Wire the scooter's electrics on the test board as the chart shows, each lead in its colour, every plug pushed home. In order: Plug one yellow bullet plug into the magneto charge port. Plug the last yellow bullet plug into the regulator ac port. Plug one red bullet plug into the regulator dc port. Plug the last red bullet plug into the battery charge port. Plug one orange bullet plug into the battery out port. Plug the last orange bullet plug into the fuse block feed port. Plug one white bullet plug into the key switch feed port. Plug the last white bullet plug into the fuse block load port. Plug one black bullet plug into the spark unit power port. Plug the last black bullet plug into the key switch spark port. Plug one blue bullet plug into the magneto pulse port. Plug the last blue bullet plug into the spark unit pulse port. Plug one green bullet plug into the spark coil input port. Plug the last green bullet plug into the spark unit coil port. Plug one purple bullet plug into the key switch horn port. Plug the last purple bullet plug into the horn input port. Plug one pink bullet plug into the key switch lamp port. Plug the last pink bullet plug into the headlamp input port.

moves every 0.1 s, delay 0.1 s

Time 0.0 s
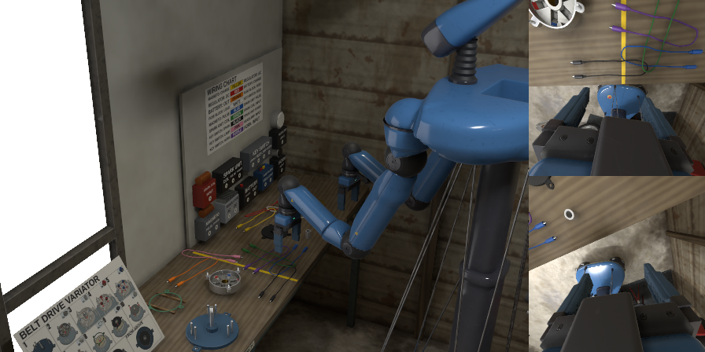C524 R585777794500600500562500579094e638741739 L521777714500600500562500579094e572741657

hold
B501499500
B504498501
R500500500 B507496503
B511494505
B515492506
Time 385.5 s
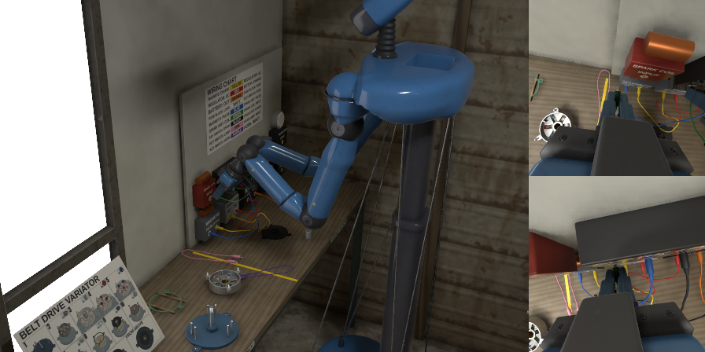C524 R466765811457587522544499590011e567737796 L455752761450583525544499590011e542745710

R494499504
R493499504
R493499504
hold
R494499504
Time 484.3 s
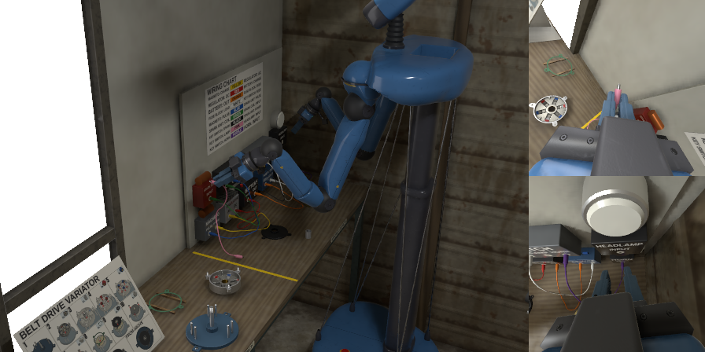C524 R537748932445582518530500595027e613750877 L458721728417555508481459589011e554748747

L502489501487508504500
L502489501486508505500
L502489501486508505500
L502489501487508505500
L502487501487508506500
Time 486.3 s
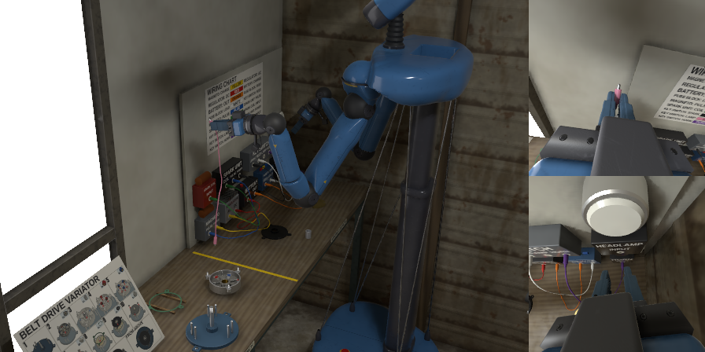C524 R537748932445582518530500595027e613750877 L456673740411517543543499590011e537736733

hold
hold
hold
hold
hold
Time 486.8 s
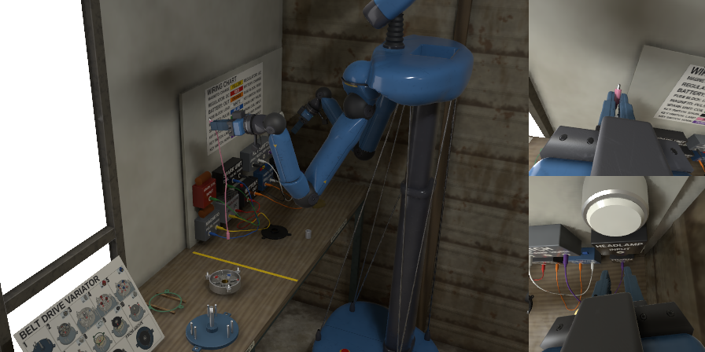C524 R537748932445582518530500595027e613750877 L456673740411517543543499590011e537736733

hold
hold
hold
hold
R500499497498502501514 L499494503500501500500
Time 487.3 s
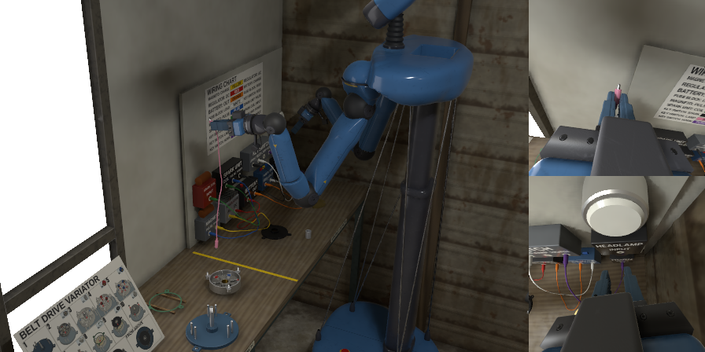C524 R537748932445582518530500595027e613750877 L456673740411517543543499590011e537736733

R500498494495504502500 L498487506500502500500
R499498491492506502500 L497482509500503501500
R499498489490508503500 L496478512500503501500
R499497487489509504500 L496475515501504501500
R499497486488510504500 L497474517501504502500
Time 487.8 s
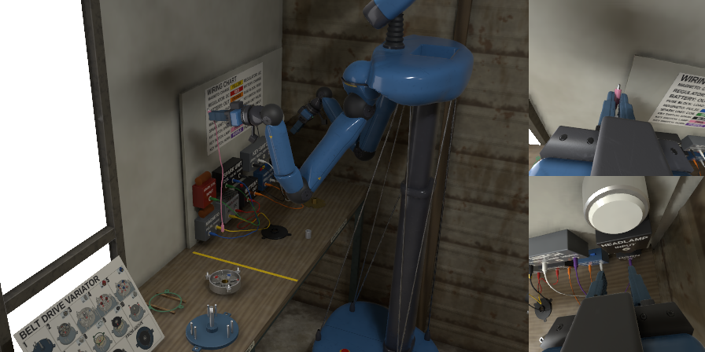C524 R536747927443581512542516589041e613751876 L454663745414516548548500588011e529729731

R498496486488510504500 L498474518501504502500
R497497486488510505500 L498474520501504501500
R497497486489511505500 L499476522500504501500
R497497486489511504500 L500479524500504501500
R498497487489511504500 L501484526501503501500
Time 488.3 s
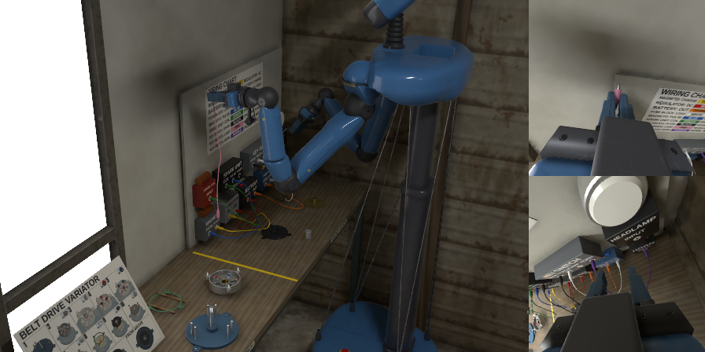C524 R535746919438578507557538573041e615752873 L453650757417514554555500584011e519720733

R498498488488511504500 L502488529501503501500
R498498487488510504500 L504491530500503501500
R498498487487509504500 L505493531500502500500
R498498487487509503500 L505494531500502500500
R497498487487509503500 L505495531500502500500
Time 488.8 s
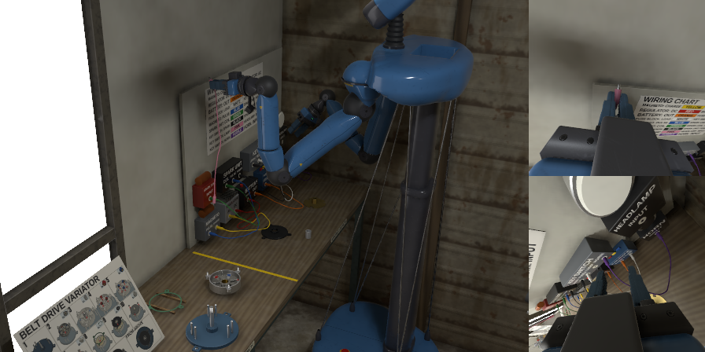C524 R534744912434575501566557549041e618752871 L454645774420512558559500581011e513717743

R497498486487508503500 L506495530500502500500
R498499486486508502500 L507496530
R498500486487510500500 L508496530500501500500
R497500486487510499500 L509497530
R497500486487509499500 L509497529500501500500
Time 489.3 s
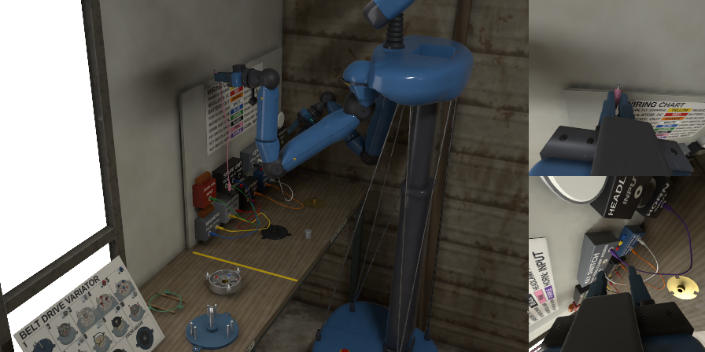C524 R532744904432573494571567521041e619753869 L458643790421513560560500580011e510716756

R497500487487509499500 L509497530
R497501488487509499500 L510498530500501500500
R497501488486509501500 L511498529
R497500488486508502500 L512498529500501500500
R496500487486508503500 L513499528
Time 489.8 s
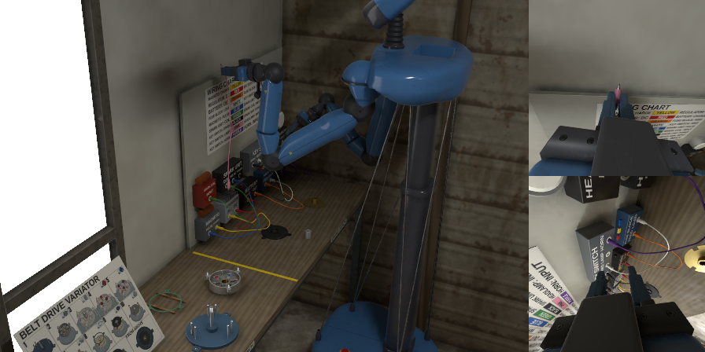C524 R530745897431571487572569490041e620753867 L463642807422513561562500579011e509715771

R495500487487508503500 L514498527
R495501486487508503500 L515498528
R495501486486508502500 L514499528499499499500
R495502488486508501500 L514500527
R496503488486508500500 L514500527499498499500
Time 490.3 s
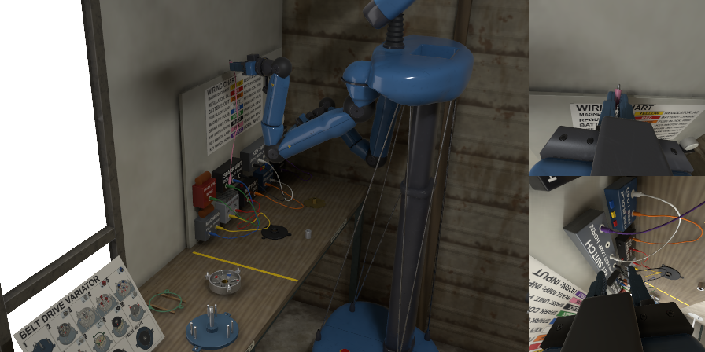C524 R527745889426564481566565462041e624754863 L471642822422514561561500579011e513714788

R496503488485508499500 L514500527
R496502489485507498500 L514499527499498499500
R495503489486507498500 L514499527499497499500
R495503488486507499500 L515500527499497499500
R495503487486507499500 L515500527499497499500
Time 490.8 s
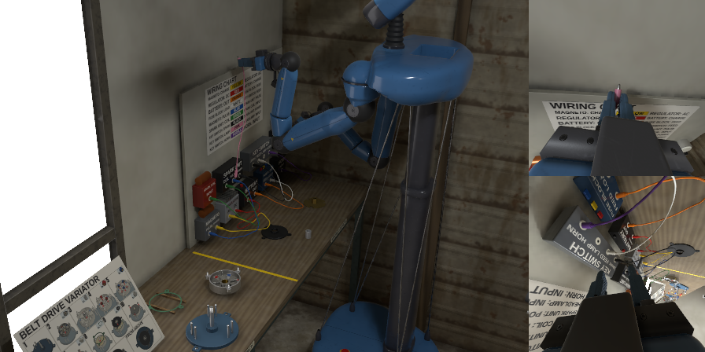C524 R525747883424560474560548436041e626754862 L478642838419516557557500582011e522712807

R495504488486507499500 L515499526499496499500
R494504488485507498500 L516499526499496499500
R494503488485507498500 L516499526499496498500
R494504488485507498500 L515500526499496498500
R495505488485506498500 L515500526499496499500
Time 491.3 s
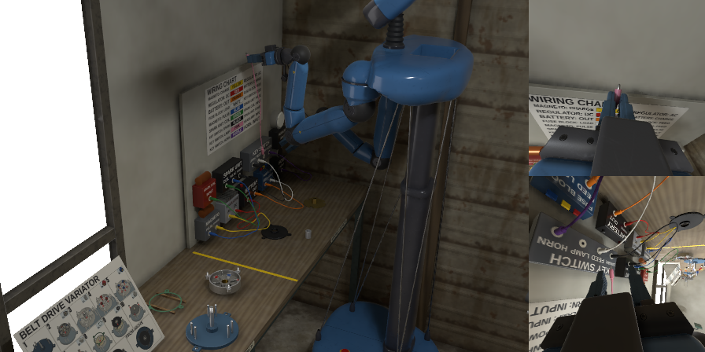C524 R521750876423555468551525418041e629754860 L486642852416520550551500586011e536710823

R495504488486506498500 L516499526499496499500
R495503490487505497500 L515500523499496498500
R496503491488504498500 L513500519500496499500
R497502493491503499500 L509500514500497499500
R498501495495502499500 L507500509
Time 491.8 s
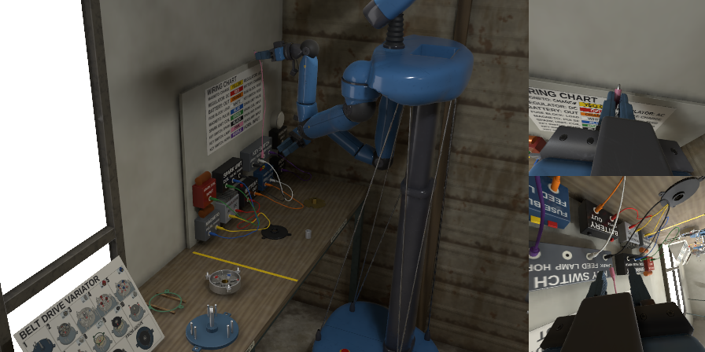C524 R519751871422550463544503410041e630754859 L494642864413523544545500589011e548708832

R499500497498501499500 L503500504
L501500501500500500500
hold
R500500500
hold
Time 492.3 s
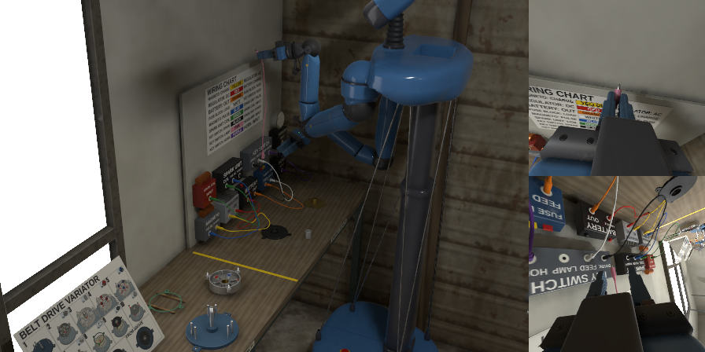C524 R519752870422550463544501410041e630754859 L494642865413523543544500590011e549708833

hold
hold
hold
hold
hold
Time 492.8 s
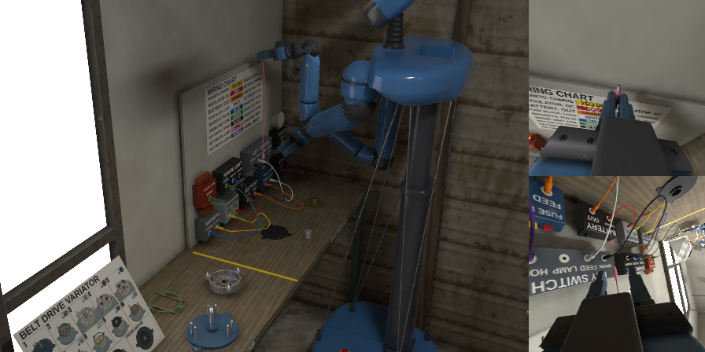C524 R519752870422550463544501410041e630754859 L494642865413523543544500590011e549708833

hold
hold
hold
hold
hold
hold
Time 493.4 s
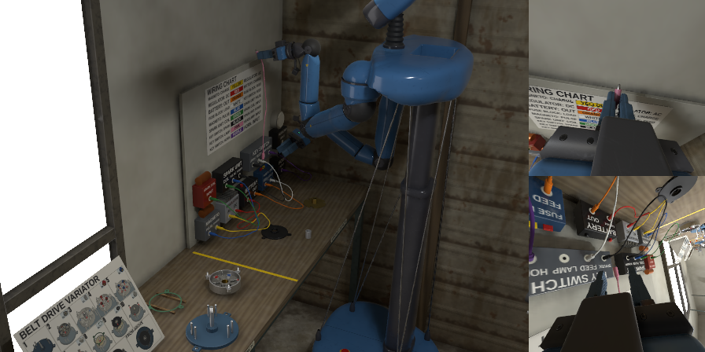C524 R519752870422550463544501410041e630754859 L494642865413523543544500590011e549708833

hold
hold
hold
hold
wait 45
R496500498500500500492
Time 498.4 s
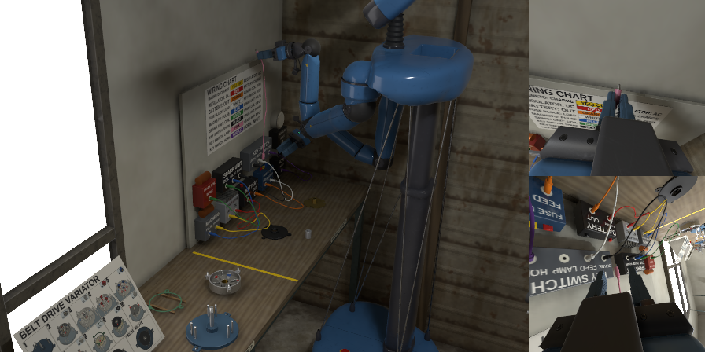C524 R519752870422550463544501410041e630754859 L494642865413523543544500590011e549708833

R492500497
R488500495500500501500
R485501494
R482501493500501501500
R481500492501501502500
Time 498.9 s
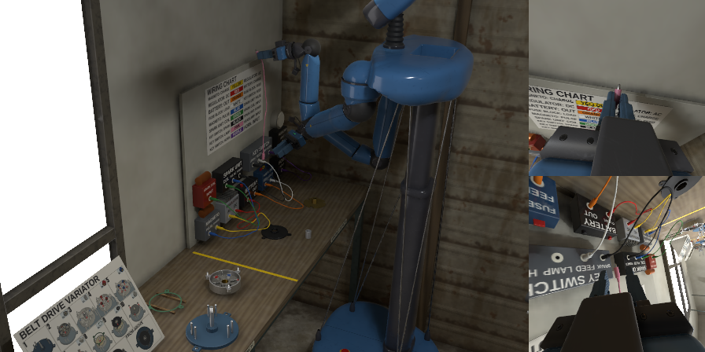C524 R511752867421549463543501410033e626754861 L494642865413523543544500590011e549708833

R481500492
R481500493500500501500
R483500494500500501500
R486501494501500501500
R489500496
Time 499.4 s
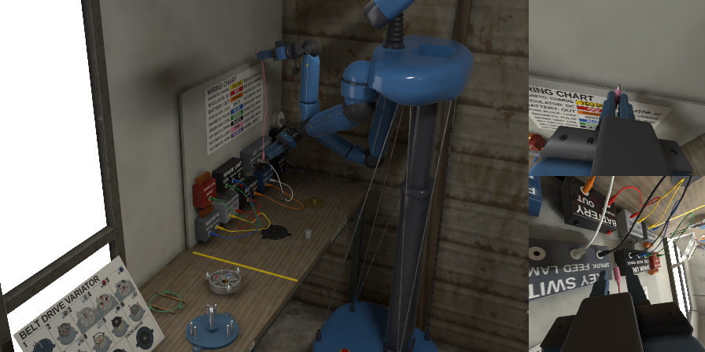C524 R501753863420548464543503410033e619753862 L494642865413523543544500590011e549708833

R493500497500500501500
R497499498
hold
R500500500
hold
hold
